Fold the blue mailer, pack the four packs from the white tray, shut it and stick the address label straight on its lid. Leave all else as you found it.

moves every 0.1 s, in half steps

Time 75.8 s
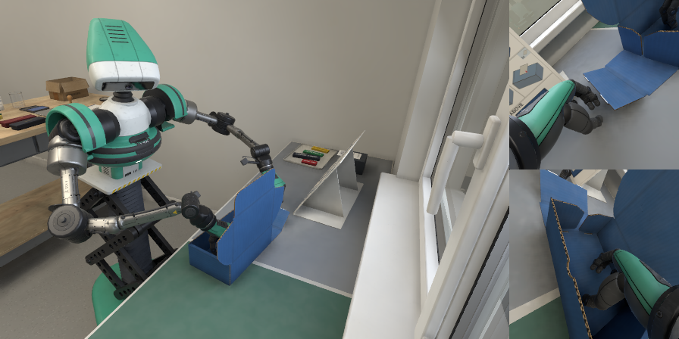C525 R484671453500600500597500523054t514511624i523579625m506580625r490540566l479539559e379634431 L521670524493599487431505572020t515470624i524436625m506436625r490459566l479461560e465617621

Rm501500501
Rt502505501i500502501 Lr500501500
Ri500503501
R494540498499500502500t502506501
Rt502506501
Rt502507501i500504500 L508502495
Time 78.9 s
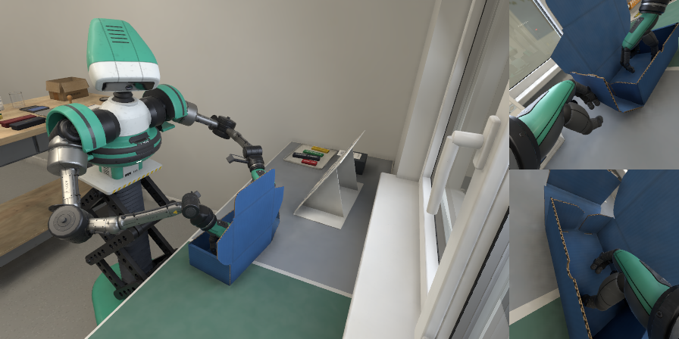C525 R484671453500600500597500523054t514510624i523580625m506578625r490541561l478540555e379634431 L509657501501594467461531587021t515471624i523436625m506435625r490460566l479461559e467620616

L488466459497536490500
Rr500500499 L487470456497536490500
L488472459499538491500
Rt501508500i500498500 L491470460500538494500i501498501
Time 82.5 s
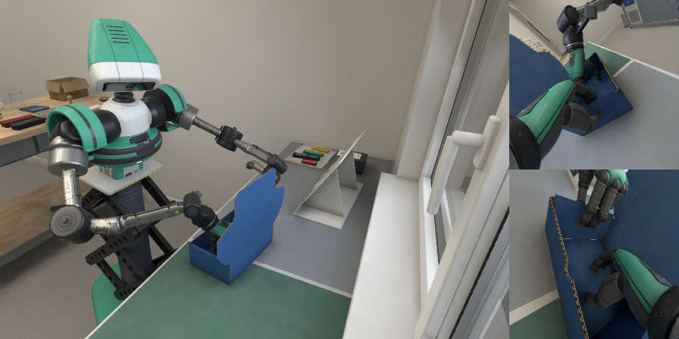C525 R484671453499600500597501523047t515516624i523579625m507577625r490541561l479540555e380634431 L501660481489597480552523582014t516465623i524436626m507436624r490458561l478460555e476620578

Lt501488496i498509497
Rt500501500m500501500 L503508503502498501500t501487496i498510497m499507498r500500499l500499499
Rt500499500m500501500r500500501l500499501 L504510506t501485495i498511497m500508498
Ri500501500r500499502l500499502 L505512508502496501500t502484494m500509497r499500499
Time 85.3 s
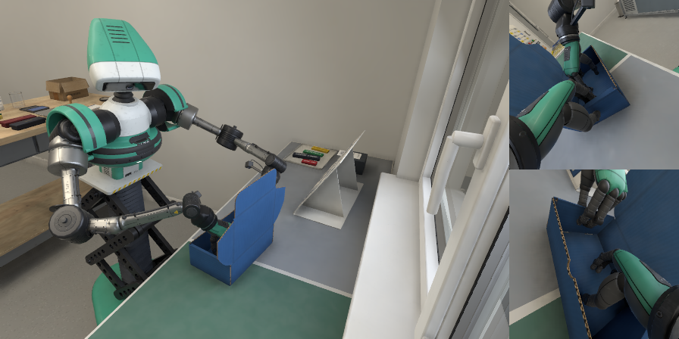C525 R484671453500600500597501523054t515512624i523581625m507581625r490540566l478539560e380634431 L502662482493599490552512584003t515459622i523442625m507441624r490457556l478458551e477618575

R501518498i500503500 L502518501496498505500
R500526500 L501524503493498506500
R498534499i500499501m500502501 L503530503493498506500
R499536497 L502538501501500503500
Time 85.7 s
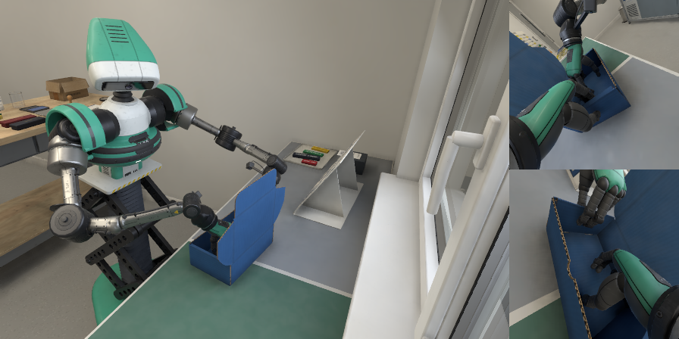C525 R485671453500600499597500523057t514510624i523583625m506581625r490540566l478539560e380634432 L502662482491598484552518584003t515460622i523442625m507441624r490456557l478458551e476619576

R499538497t501500501 L501548498511500498500
Ri501499500 L501552498519498501500
R499538497m500503500 L498552499520498510500
Rt502500501 L497554501522500515500
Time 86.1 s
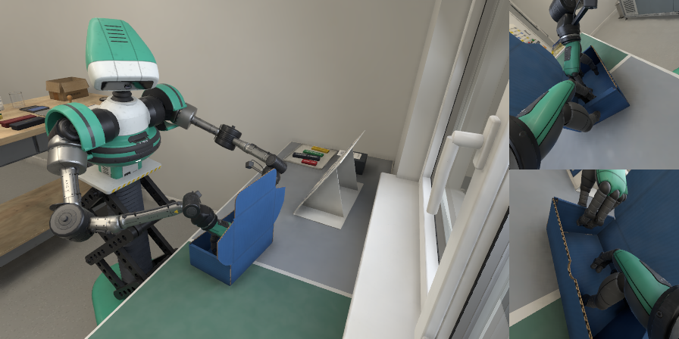C525 R485671453500600499597500523057t514511624i524583625m506582625r490540566l478539560e381634432 L502662482491599492552512585003t515460622i523442625m507442624r490456555l478458551e476617573

L497556503523500517500
L497556503520498516500
Rt503500501m500501501
Rt503500501
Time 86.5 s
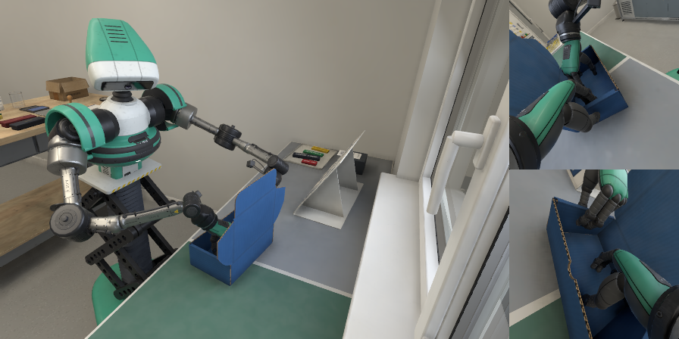C525 R485671453500600499597501523057t514511624i524583625m506583625r490540566l478539560e381634432 L502662482488599497552509585004t513461622i523443624m507442624r490457554l478458551e476616569

Ri501498500 L500556506511498511500
hold
Rt504500500
hold
Rt504498500i499502500m500502500 L498554506
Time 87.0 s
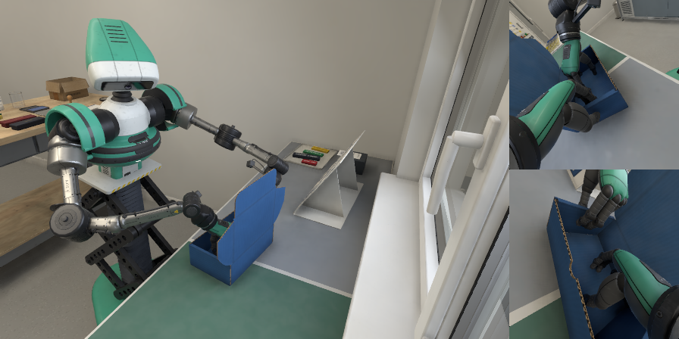C525 R484671453500600499597500523056t514511624i525582625m506583625r490540566l478539560e381634432 L502662482488599497552508585004t513461622i523443624m507442624r490457554l478458551e476616569

R499526497 L499544504509498510500
R501510498t505498501m500503501 L499532504507498509500
R503496499t505497501i499502501 L499520502504498506500
R502482501500500500500t504497501i499502501m501502501 L499508502501498503500
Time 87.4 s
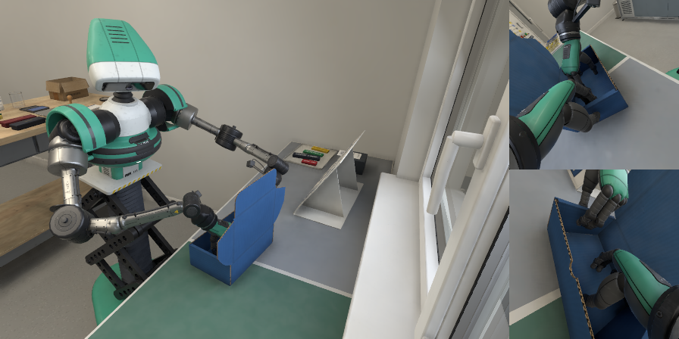C525 R484671453499600500597501523060t518509625i524584626m506585625r490540566l478539560e380634431 L502662482489599497552508585004t514461622i523443625m507442624r490456555l478458551e477616570

R497478518498494499500t499499500i500501500 L487504523501492503500e502504541
R492488538498486499500t497501499m500499499 L473504548502484505500
R488498553500480500500 L466506566502478505500
R488502555500480500500 L466506568500478504500
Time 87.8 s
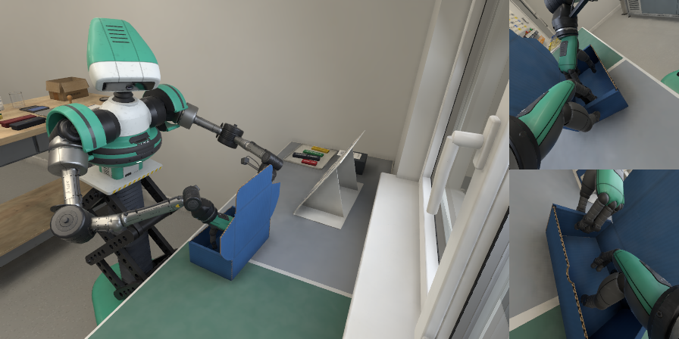C525 R483668459500600499595501532060t516509624i524585626m506585625r490540566l478539560e381633432 L498662489489599496544508589004t514460622i523442625m507441624r490457556l478458551e476618585

R492500538500486500500t499500500 L476506547501486503500
R497502514 L488506519
hold
hold
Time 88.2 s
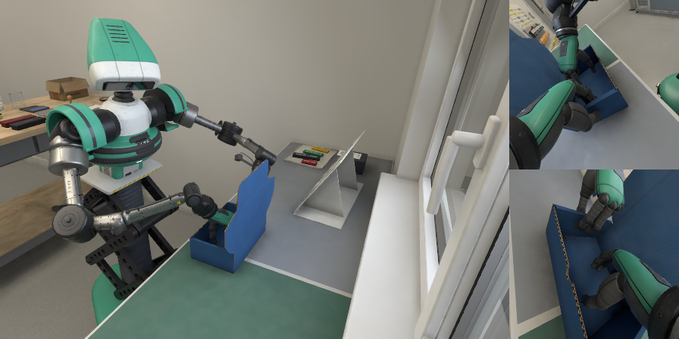C525 R482668464500600498593501538060t515509624i524585626m506585625r490540566l478539560e381634432 L495662495489599495539509592004t514460622i523442625m507441624r490457556l478458551e475619593

L499506502501498503500
hold
hold
R502502501
hold
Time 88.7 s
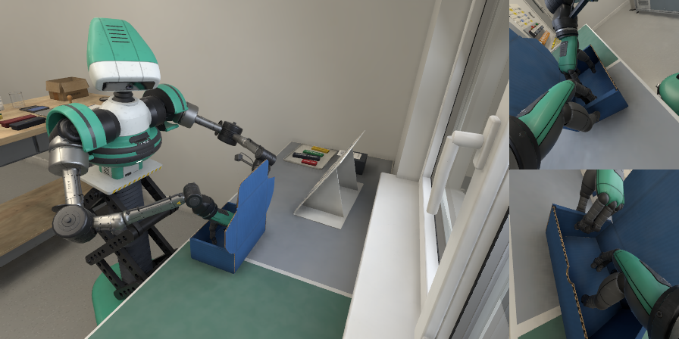C525 R482668465500600499593501538060t515509624i524585626m506585625r490540566l478539560e381634432 L495662495489599495538509592004t514460622i523442625m507441624r490457556l478458551e475619593

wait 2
B500501500
B499506500
B498514500
B498522500
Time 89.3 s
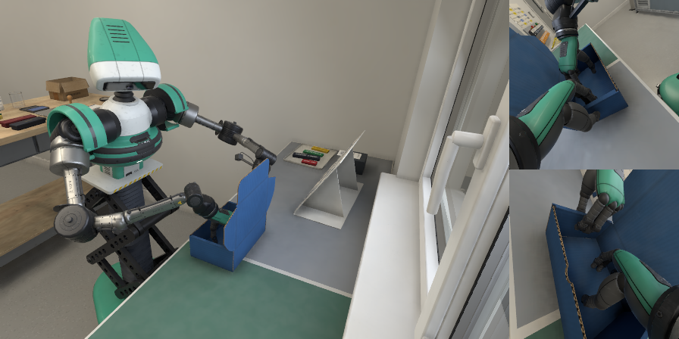C525 R483668466500600499593501538060t515509624i524585626m506585625r490540566l478539560e382634435 L495662497489599496539508592004t514460622i523442625m507441624r490457556l478458551e476619596

B497530500
B496537500
B496543500
B495548500
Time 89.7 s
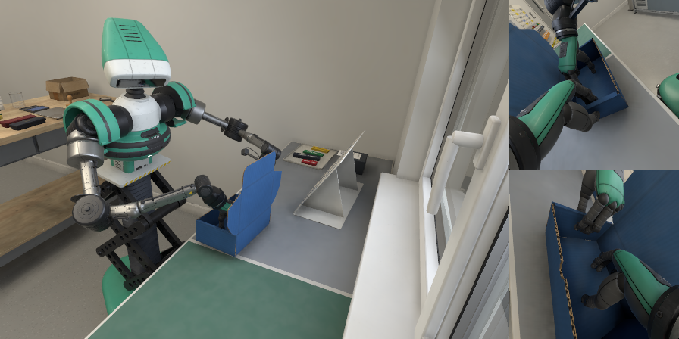C525 R489668481500600499593501538060t515509624i524585626m506585625r490540566l478539560e388634449 L501662512489599495539509592004t513460622i523442625m507441624r490456556l478458551e482619610

L504506506 B494553500
Lt505477489i498514494m498513493 B494557500
B495559500
B494559500
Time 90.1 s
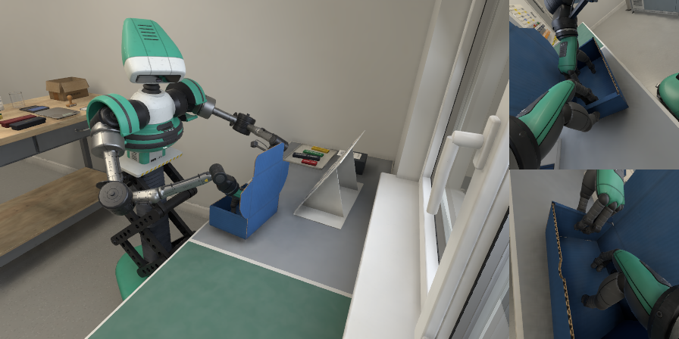C525 R498668504500600499593501538060t515509624i524585626m506585625r490540566l478539560e397634472 L510662534489599495539509592004t513460622i524443625m507441624r490456556l478458551e491619632

B494559500
B494558500
B495555500
B495551500
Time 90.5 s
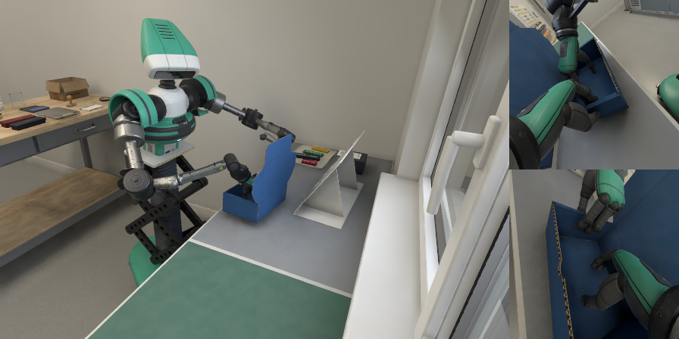C525 R507668527500600498593501538060t515509624i524585626m506585625r490540566l478539560e406634495 L519662557489599495539509592004t513460622i524443625m507441624r490456556l478458551e500619655

B495546500
B496540500
B497533500
B497526500
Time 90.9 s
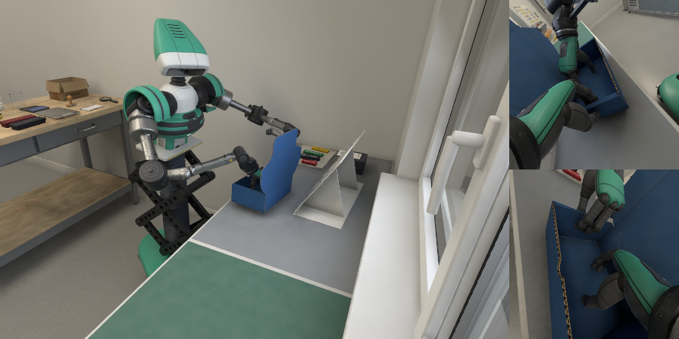C525 R514668544499600498593501537060t515509624i524585626m506585625r490540566l478539560e413634511 L526662574489599495539509592004t513460622i524443625m507441624r490456556l478458551e507619672

B498518500
B499510500
hold
hold
